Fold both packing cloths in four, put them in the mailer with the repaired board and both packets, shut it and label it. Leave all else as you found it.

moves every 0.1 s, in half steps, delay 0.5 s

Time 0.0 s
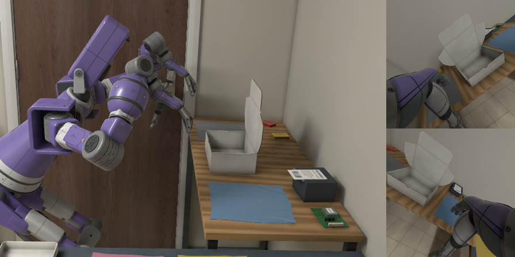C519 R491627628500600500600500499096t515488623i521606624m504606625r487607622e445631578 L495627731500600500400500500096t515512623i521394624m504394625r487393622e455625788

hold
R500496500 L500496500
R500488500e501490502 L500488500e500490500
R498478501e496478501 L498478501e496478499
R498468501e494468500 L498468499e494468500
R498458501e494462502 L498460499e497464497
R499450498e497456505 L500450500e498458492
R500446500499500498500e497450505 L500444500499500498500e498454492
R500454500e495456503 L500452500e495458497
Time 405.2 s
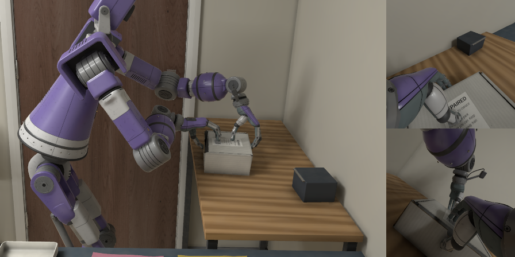C519 R528661688557582507581442511053t515512625i521580625m504579625r487580622e479643606 L560659686467589469406471516062t515491624i521413625m504414625r487415622e484620734

Rt499509500 Li500507500
Rt499509500
Rt499510499 Lm500504499
Li500507500
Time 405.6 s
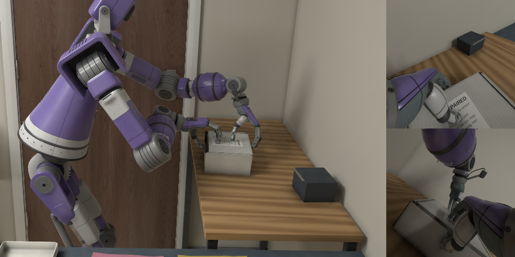C519 R528661688557582507581442511053t515511624i521580625m504579625r487580622e479643606 L560659686467589469406471516062t515491624i521413625m504414625r487415622e484620733

Lm500504499
R506500498t499509499 Lm500504500
Li499507500m500504500
R508500498t499509499
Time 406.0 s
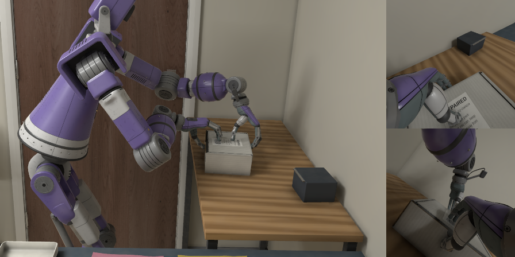C519 R529661688557582507581442511052t515512625i521580625m504579625r487580622e479643606 L560659686467589469406471516061t515491624i521414625m504415625r487415622e484620733

Rt499509499 Lm500504500
R508498500 Li500507500
R510498499
Rt499509500
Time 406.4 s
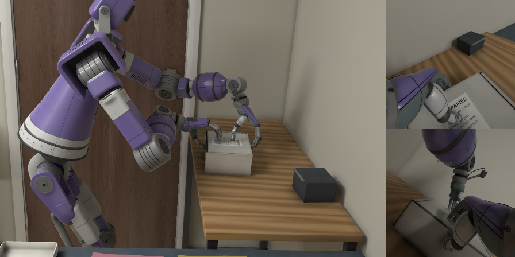C519 R529661688557582507581442511051t515514624i521580625m504579625r487580622e479643606 L560659686467589469406471516061t515491624i521415625m504415625r487415622e484620733

R508498500
hold
R508500498
Rt499511499
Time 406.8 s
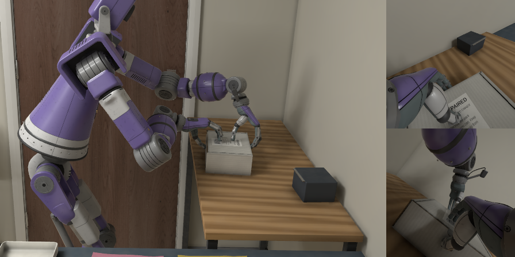C519 R530661688557582507581442511050t515514624i521580625m504579625r487580622e479643606 L560659686467589469406471516060t515491624i521416625m504416625r487415622e484620733

hold
R507500496499500498500
Rt499512499
hold
R506500498
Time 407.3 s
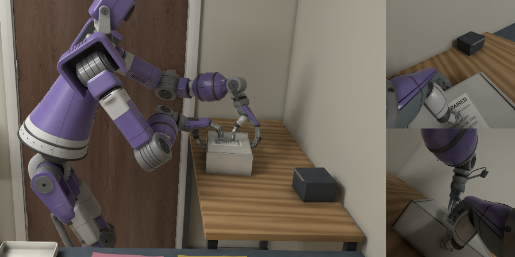C519 R530661688557582507581443511052t515513625i521580625m504579625r487580622e479642606 L560659686467589469406471516060t515491624i521415626m504415626r487415622e484620733

Rt499510499i500502500m500502500r500502500 Lt500501500i500506500m500503499r500498500
R498496499t498504499i500507500m500508500r500508500 L500494500t500507500i501499500m500496499r500493500
R487492499t498496500i500512500m500513500r500513500 L506484500t500513501i501492501m501489500r500487500
R484474496t498487501i500515500m500516500r500515500e505494497 L509466504501500498500t501515500i500488501m501481500r500484500
R489454490499498498500t500478500i500517500m500517500r500517500e514486490 L506450509502500491500t501514498i500483498m500483500r500485499
R495440481501496498500t502479498i500513499m500514500r500510500e516482481 L503440518501500487500i500488498r500492499
R497440474501496498500r500508500e514482474 L496446526501500489500t500505499i500493498r500496500
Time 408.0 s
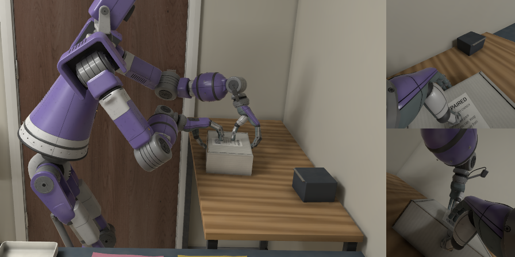C519 R530661688557582507581443511053t515513625i521581625m504581625r487581622e479642606 L560659686467589469406471516062t515492624i521415626m504415625r487414622e484620733

R505444464499496498500 L491452536501500489500
R513454455499496498500 L485456545501500487500
R521466447501496496500 L486464555501500487500
R526472441 L489470561501502489500
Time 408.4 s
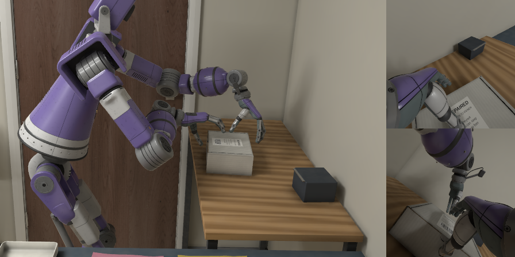C519 R528654687558581508580441511090t513497625i521601625m504601626r487601622e480641605 L562651687471591470405475516096t515509624i521399625m504395625r487395622e486618734

R528478441501496498500e494460431 L491476558502502491500
R528480441501496498500e492456430 L491478558500500492500
R530482440e487458433 L491480560500500492500
R530486440499498498500e481460437 L491482560502500491500
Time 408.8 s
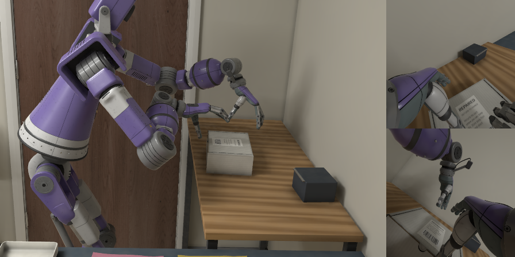C519 R529643678559580510579440514096t515488623i521605624m504607626r487607622e483637597 L560641696480593471403484516096t515513623i521394624m504394625r487393622e483618743

R530486440501496496500e477456436 L492484562502500491500
R530486440 L489488559502502491500
R531486438501498498500 L486490557500502492500
R533490436499498498500 L488492555500500492500
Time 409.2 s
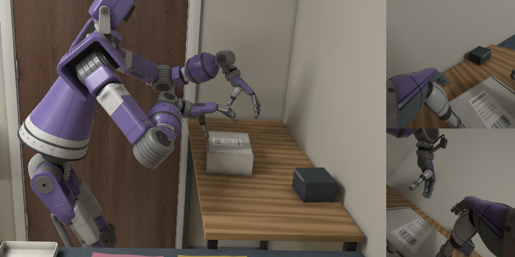C519 R535638665561579512577438515096t515488623i521605624m504607626r487607622e481629582 L558636709486595472402491516096t515513623i521394624m504394625r487393622e478618752

R535490435499496498500 L488494555502500491500
R533490438 L489492553502500491500
R530490442501498498500 L492494548500500494500
R527492452 L494496541500500494500
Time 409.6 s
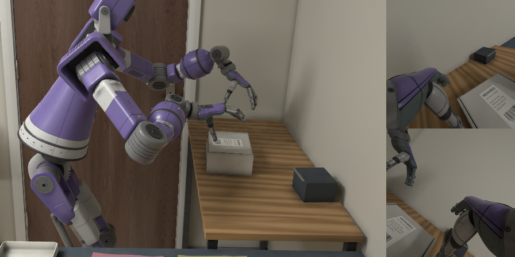C519 R542635653562577514576437516096t515488623i521605624m504607626r487607622e477620569 L556632721493596473401497517096t515512623i521394624m504394625r487393622e473618760

R521496463 L497498530
R517496471500498500500 L497500519501500496500
R510498483 L499500511
hold
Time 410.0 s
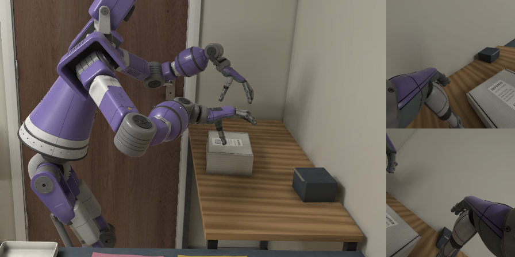C519 R549633639562577515574436518096t515488623i521605624m504607626r487607622e470610559 L554631733499596473401504517096t515512623i521394624m504394625r487393622e467618767

hold
hold
hold
hold
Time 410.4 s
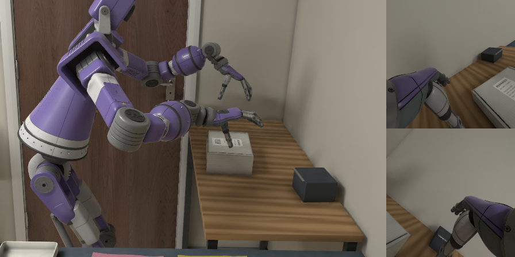C519 R553632632563576516574435519096t515488623i521605624m504607626r487607622e466605555 L554631739502596474402507517096t515512623i521394624m504394625r487393622e464618770

hold
hold
hold
hold
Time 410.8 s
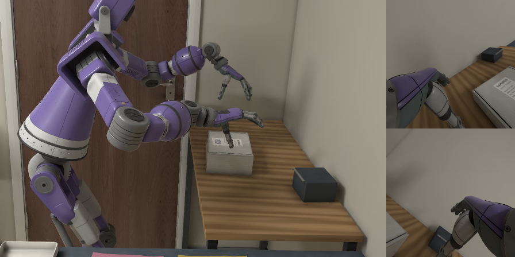C519 R553632632563576516574435519096t515488623i521605624m504607626r487607622e465605555 L554631739503596474402507517096t515512623i521394624m504394625r487393622e463618770

hold
hold
hold
hold
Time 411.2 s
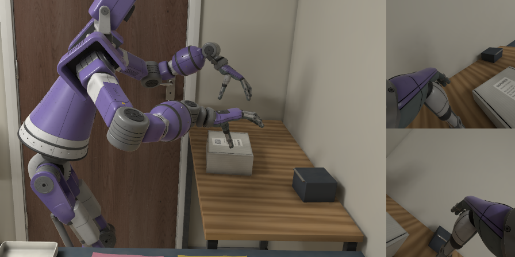C519 R553632632563576516574435519096t515488623i521605624m504607626r487607622e466605555 L554631739503596474402507517096t515512623i521394624m504394625r487393622e463618770

done
